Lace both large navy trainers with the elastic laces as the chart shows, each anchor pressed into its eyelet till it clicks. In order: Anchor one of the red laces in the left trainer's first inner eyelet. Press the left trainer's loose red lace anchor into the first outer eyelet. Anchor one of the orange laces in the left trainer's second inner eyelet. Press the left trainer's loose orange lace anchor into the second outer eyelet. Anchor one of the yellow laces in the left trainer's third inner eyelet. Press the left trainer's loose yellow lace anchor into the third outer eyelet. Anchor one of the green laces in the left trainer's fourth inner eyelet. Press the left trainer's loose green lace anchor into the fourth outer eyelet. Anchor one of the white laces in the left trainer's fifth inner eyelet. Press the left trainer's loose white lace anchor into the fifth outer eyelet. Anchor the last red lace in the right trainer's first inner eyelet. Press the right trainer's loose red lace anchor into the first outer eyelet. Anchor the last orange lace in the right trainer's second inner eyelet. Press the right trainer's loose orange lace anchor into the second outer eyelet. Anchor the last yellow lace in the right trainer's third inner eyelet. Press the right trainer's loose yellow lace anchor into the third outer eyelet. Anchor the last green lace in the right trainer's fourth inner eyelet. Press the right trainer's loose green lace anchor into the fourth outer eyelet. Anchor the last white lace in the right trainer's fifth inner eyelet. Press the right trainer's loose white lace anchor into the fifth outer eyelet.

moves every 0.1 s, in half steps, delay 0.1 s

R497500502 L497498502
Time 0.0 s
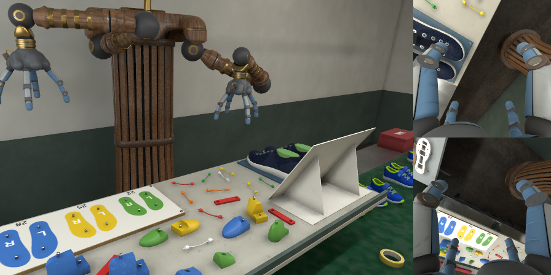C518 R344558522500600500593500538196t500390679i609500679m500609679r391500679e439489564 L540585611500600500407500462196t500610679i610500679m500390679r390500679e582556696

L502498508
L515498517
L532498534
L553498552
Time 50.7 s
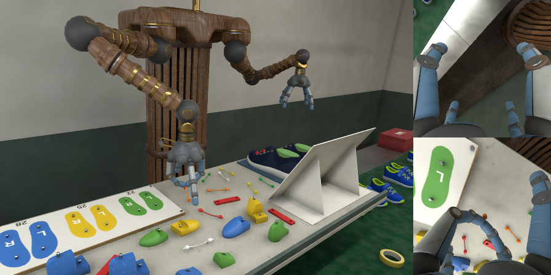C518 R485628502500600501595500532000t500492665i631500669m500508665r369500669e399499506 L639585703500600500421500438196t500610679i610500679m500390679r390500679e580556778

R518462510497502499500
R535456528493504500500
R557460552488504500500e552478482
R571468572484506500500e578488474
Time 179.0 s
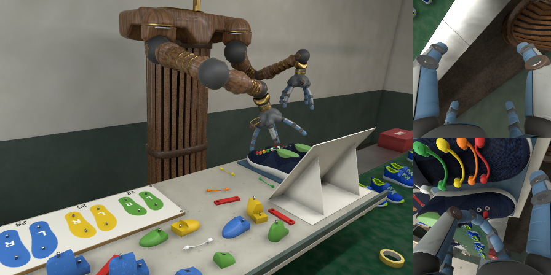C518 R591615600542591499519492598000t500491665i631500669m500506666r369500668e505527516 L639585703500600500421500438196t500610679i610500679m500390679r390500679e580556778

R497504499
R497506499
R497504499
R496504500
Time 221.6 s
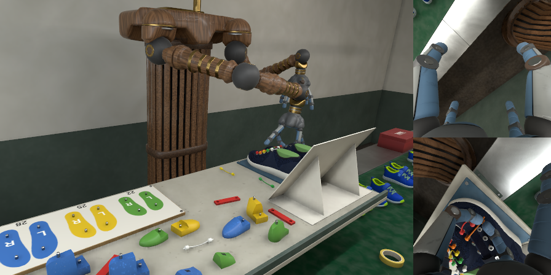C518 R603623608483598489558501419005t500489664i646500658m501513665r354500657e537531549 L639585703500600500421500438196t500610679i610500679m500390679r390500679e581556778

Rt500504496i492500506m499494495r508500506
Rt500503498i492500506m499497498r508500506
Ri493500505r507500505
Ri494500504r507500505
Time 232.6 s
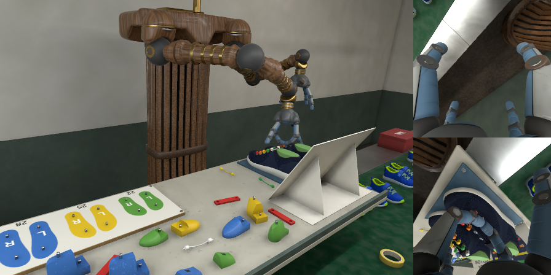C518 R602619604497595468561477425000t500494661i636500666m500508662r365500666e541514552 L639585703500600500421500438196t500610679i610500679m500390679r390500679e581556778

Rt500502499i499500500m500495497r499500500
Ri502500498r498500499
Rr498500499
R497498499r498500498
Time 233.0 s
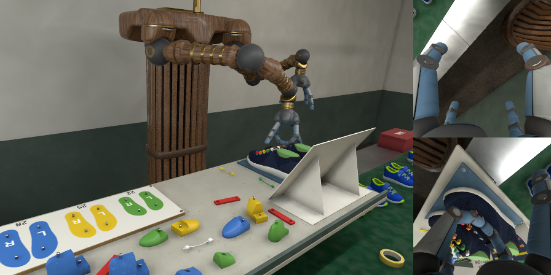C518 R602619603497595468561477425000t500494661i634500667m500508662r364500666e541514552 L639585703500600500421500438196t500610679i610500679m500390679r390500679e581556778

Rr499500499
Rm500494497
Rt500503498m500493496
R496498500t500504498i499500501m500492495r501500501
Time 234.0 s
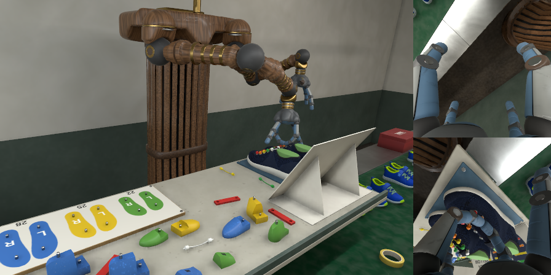C518 R602619603497595469561477424000t500493662i637500665m500508663r364500666e541514552 L639585703500600500421500438196t500610679i610500679m500390679r390500679e581556778

R493508500t500491501i508500493m500508500r491500493
Rt500489502i508500493m500510501r491500493
Rt500489503m500510502
Rr498500498
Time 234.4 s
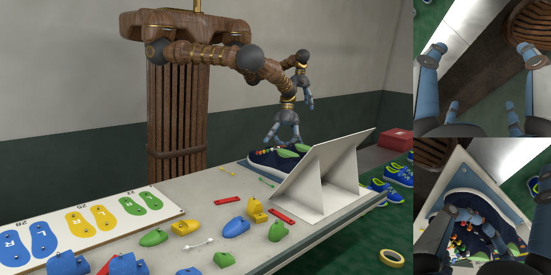C518 R601620603497595469561477425010t500486661i644500659m500515662r355500658e541514552 L639585703500600500421500438196t500610679i610500679m500390679r390500679e581556778

hold
Rt500496503
R496500500t500496503m500502501
R496498500
R495490503t500496504m500501501
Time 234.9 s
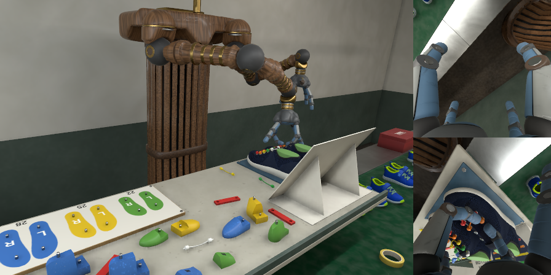C518 R602619603497595469561477425017t500482661i646500658m500519662r354500658e541514552 L639585703500600500421500438196t500610679i610500679m500390679r390500679e581556778

R493478504500502500500m500499500
R482474497502496499500t500499501
R462478483504486502500t500502499e476480463
R435488466509470507500t500503498m500499500e459478440 Le502502499
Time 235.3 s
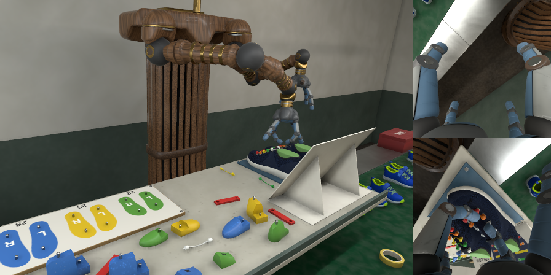C518 R600616604497595469562477425021t500479665i646500658m500519663r354500658e540512550 L639585703500600500421500438196t500610679i610500679m500390679r390500679e581556778

R411496453512452512500e439480418
R396500444513442513500e429482412
R388508442514438515500e417488412
R392508444514438515500e414486419
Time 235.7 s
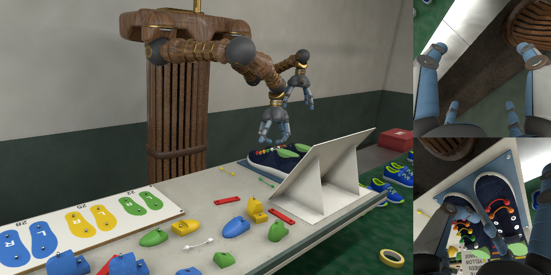C518 R583615594500597476584487448018t500481663i646500658m500518663r354500658e527507533 L639585703499600500421500438196t500610679i610500679m500390679r390500679e581556778

R393516446512438516500e410492424
R398518447512436512500e410490433
R394532447512436509500e402496435
R395538446513438506500e399494442
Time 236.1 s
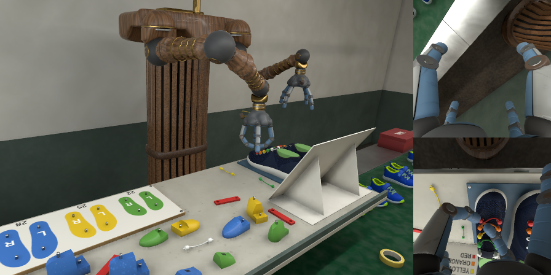C518 R560618583500599485600499494018t500482663i646500658m500518663r354500658e506504516 L639585703500600500421500438196t500610679i610500679m500390679r390500679e581557778

R395542446513438506500e396498448
R400538446513440506500e400492458
R404538448512442504500e405488466
R420532460509452504500
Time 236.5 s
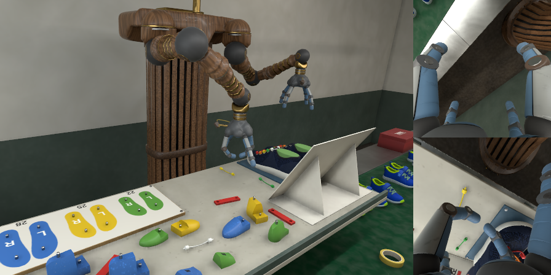C518 R538627571501600495591501540018t500482663i646500658m500518663r354500657e483503504 L639585703500600500421500438196t500610679i610500679m500390679r390500679e581557778

R444522473507466503500
R469512484504482502500
R487504494501494502500
hold
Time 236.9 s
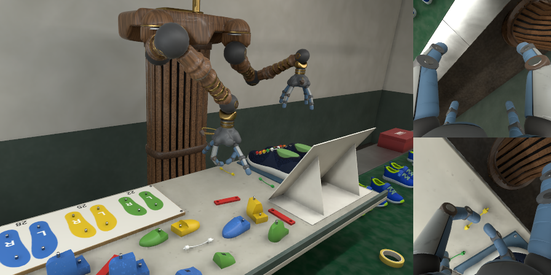C518 R525633565500600501577500564018t500482663i646500658m500518663r354500657e471501500 L639585703500600500421500438196t500610679i610500679m500390679r390500679e581557778

hold
hold
R497510499500498500500
R497520499499494498500
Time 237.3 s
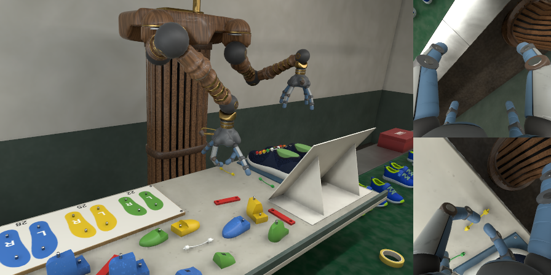C518 R525633565499600501577500564018t500482663i646500658m500518663r354500658e471501500 L639585703500600500421500438196t500610679i610500679m500390679r390500679e581556778

R497524499499492498500
R498524501500494500500
R497520502
R496512500
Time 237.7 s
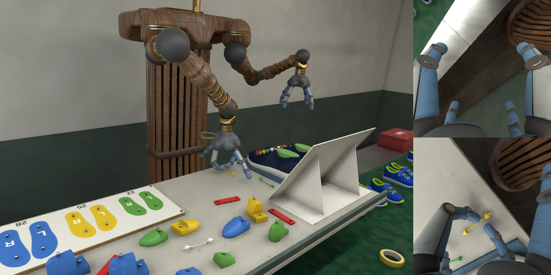C518 R525638565499600501574500568018t500482663i646500658m500518663r354500658e472505500 L639585703500600500421500438196t500610679i610500679m500390679r390500679e581556778

hold
R497500499
hold
hold
R497500502t500503500m500497500
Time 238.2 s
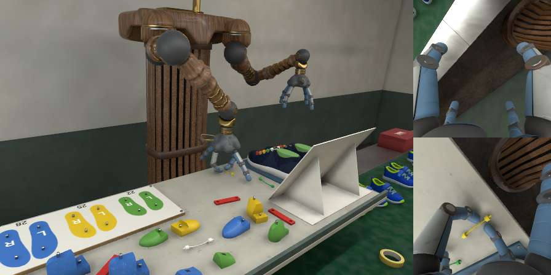C518 R525639565499600500574500568018t500482663i646500658m500518663r354500657e472506500 L639585703500600500421500438196t500610679i610500679m500390679r390500679e581556778

R498500504t500505500m500495500
Rt500505500m500495500
Rt500505500m500495500
Rt500505500m500495500
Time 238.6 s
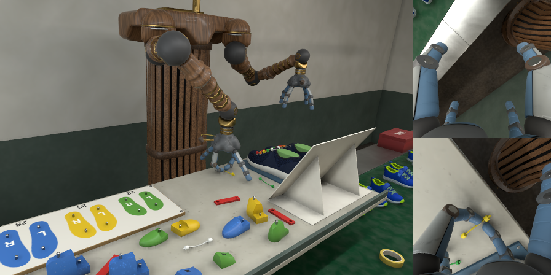C518 R525640565499600500574500568008t500487663i646500658m500514663r354500657e472507500 L639585703500600500421500438196t500610679i610500679m500390679r390500679e581556778

Rt500505500m500495500
Rt500505500m500494500
Rt500501499i499500501m500497498r501500501
Rt500504497i494500505m500494495r506500505
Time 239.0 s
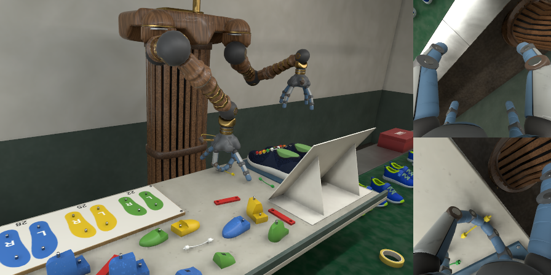C518 R525640565499600500574500568000t500492664i646500658m500509664r354500658e472507500 L639585703500600500421500438196t500610679i610500679m500390679r390500679e581556778

Ri492500506m500493495r508500506
Ri492500506m500494496r508500506
R497492499i492500506r508500506
R497482499i493500505m500495497r507500505
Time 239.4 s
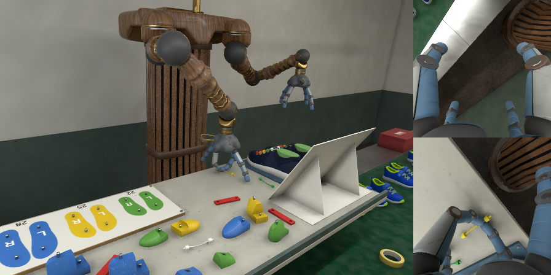C518 R525639565499600500574500568000t500492663i638500664m500509663r362500664e472507500 L639585703500600500421500438196t500610679i610500679m500390679r390500679e581556778

R499470498t500503498i493500505r507500505
R501460497i493500504r506500504
R501458495i496500502m500496497e500458504
R503462493i500500501r501500501
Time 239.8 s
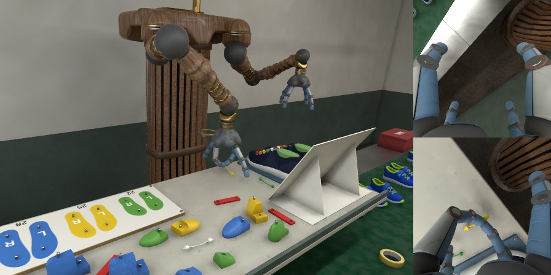C518 R525632565500600500574500568000t500492663i629500670m500509664r370500669e471502500 L639585703500600500421500438196t500610679i610500679m500390679r390500679e581556778

R501476495i502500499r499500499
R499492498i502500499r498500499
hold
hold
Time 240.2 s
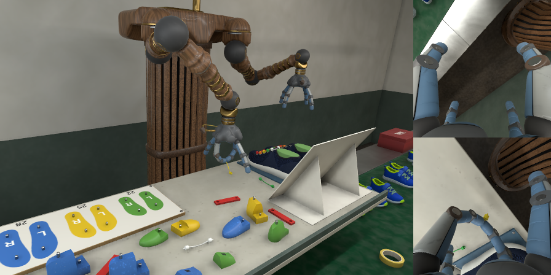C518 R526628564499600500574500568000t500492663i630500669m500509664r369500669e470496501 L639585703500600500421500438196t500610679i610500679m500390679r390500679e580556778

hold
R497488499
R502474499499498498500
R519458505497496495500
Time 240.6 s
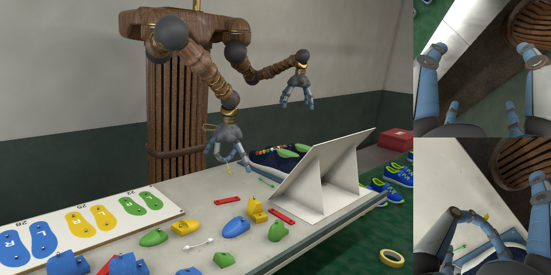C518 R526627563500600500573500568000t500492663i631500669m500509664r369500669e470495501 L639585703500600500421500438196t500610679i610500679m500390679r390500679e580556778

R538444512498494492500
R560440527496492486500e530462515
R577442538493488481500e546470519
R585446544494486478500e553478522
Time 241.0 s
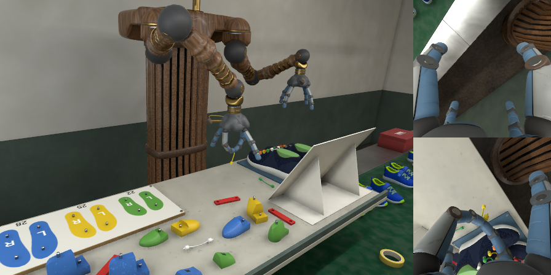C518 R537615567508600498570496572000t500492663i631500669m500509664r369500669e473488503 L639585703500600500421500438196t500610679i610500679m500390679r390500679e580556778

R589448547494486478500e557484524
R589450547493486476500e558488526
R591452546493486476500e560492529
R593462546491484477500e564502529
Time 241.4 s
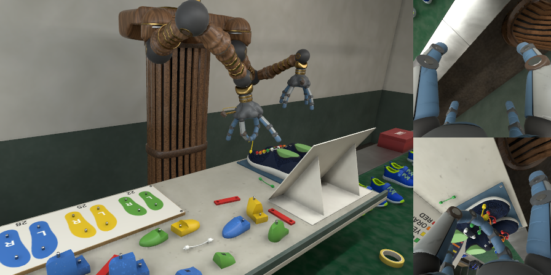C518 R558604577524597494560490579000t500492663i631500669m500509664r369500669e486484508 L639585703500600500421500438196t500610679i610500679m500390679r390500679e580556778

R596472547491486477500e569512533
R599480548490486476500e575520539
R602484549488486477500e576520541
R600486550489488478500e572518543
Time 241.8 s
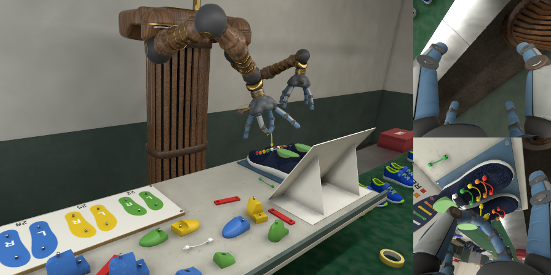C518 R581598587540591490549488586000t500492663i631500669m500509664r369500669e500485515 L639585703500600500421500438196t500610679i610500679m500390679r390500679e580556778

R595488545490488480500e566520544
R587496536490484487500e558514542
R576506525490480499500e550508540
R556516511491472512500e539494537
